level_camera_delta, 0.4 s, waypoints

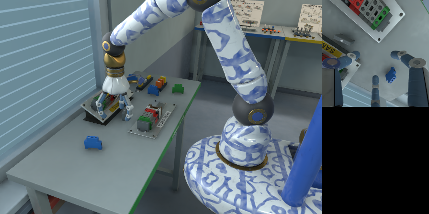R -140 461 760, 0 100 0, -16 0 -99, 81, tips 0 -48 147, 42 24 147, -42 24 147. Base. Camera 551, 2 49 87, 100 -4 0

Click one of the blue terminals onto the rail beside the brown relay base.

R430513424501491501501t500500500i500499500m500500500 B500500500
